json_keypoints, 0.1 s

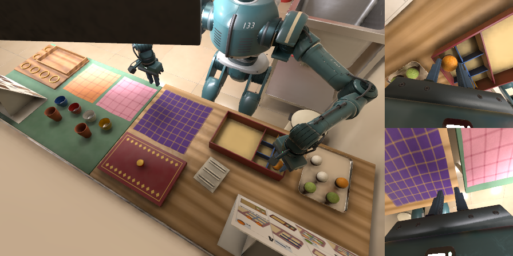R 382 -265 122, 0 0 -100, 0 -100 0, 26. L 474 380 81, 0 0 -100, -66 -75 0, 37. Base. Camera 860 268 785, -44 -31 -85, -51 86 -5
{"right": {"points": [382.1, -265.1, 241.6, 382.2, -242.1, 121.5, 382.1, -288.3, 121.6]}, "left": {"points": [473.8, 380.5, 201.2, 454.8, 359.0, 81.3, 492.3, 401.5, 81.1]}, "base": [0.0, 0.0, 0.000]}

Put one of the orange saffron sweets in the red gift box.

{"right": {"points": [382.0, -265.1, 241.6, 382.1, -242.1, 121.6, 382.1, -288.4, 121.7]}, "left": {"points": [474.0, 380.7, 180.8, 456.4, 360.5, 60.8, 491.5, 400.3, 60.8]}}
